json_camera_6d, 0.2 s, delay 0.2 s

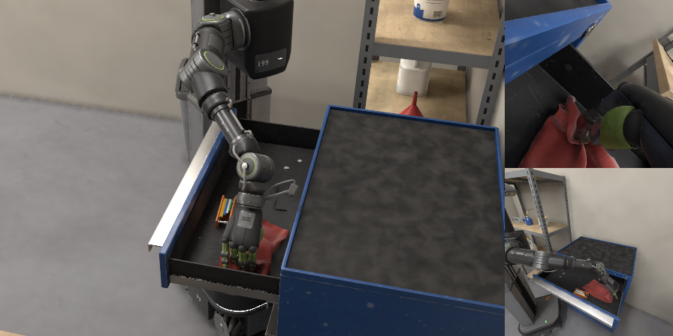R -6 212 1595, -3 81 58, -23 56 -79, 0, tips 17 47 113, 24 62 112, 7 59 116, -11 54 111, -28 91 94. Camera 1976, 2 -81 -58
{"arm": {"position": [-0.006, 0.212, 1.595], "rotation": [0.973, 0.156, -0.168, -0.228, 0.564, -0.794], "gripper": 0.000, "thumb": [0.017, 0.047, 0.113], "index": [0.024, 0.062, 0.112], "middle": [0.007, 0.059, 0.116], "ring": [-0.011, 0.054, 0.111], "little": [-0.028, 0.091, 0.094]}}

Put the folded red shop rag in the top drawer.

{"arm": {"position": [-0.006, 0.213, 1.602], "rotation": [0.973, 0.156, -0.169, -0.228, 0.563, -0.794], "gripper": 0.000, "thumb": [0.018, 0.062, 0.105], "index": [0.024, 0.055, 0.110], "middle": [0.006, 0.051, 0.112], "ring": [-0.011, 0.054, 0.111], "little": [-0.028, 0.091, 0.095]}}
